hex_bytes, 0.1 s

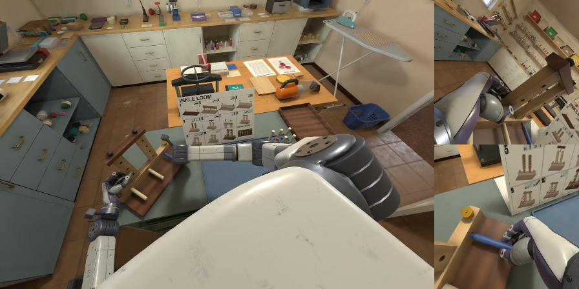R -216 694 379, -57 82 -6, 45 37 81, 10, tips 15 34 124, 21 59 125, 5 59 126, -13 54 122, -28 56 109. L -402 610 265, 49 9 87, 87 1 -49, 16, tips 16 -31 124, 20 -61 126, 5 -62 125, -12 -62 121, -27 -59 108. Base. Camera 1610, 0 82 57, 100 0 0

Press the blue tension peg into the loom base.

80F80480A800800800FFF800800800800800800800800800800800800800800800800800800800800800FC9800800800800800800800800800800800800800800800800800800
